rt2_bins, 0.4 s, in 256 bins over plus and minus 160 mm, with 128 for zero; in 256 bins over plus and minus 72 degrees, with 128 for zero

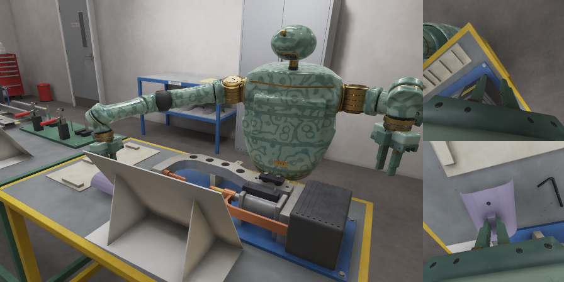R 501 -583 71, 4 17 -98, -98 19 0, 13. L 423 300 205, 0 0 -100, 87 50 0, 30. Base. Camera 1239 52 545, -88 -30 -36, -33 95 2

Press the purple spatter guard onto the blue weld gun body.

0 130 145 201 128 128 128 255 128 128 128 128 128 128 184 128 128 128
